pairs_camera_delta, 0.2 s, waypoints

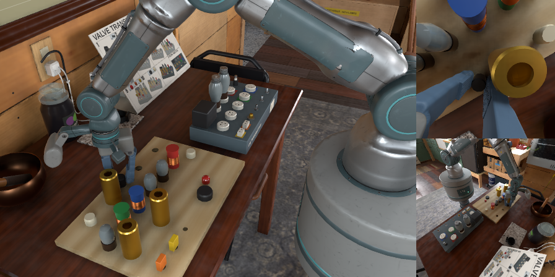R -243 111 964, 0 80 59, -96 16 -22, 25. Camera 696, 0 -80 -59

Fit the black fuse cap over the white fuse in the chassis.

position x=+1 y=-6 z=-4 grip=-25
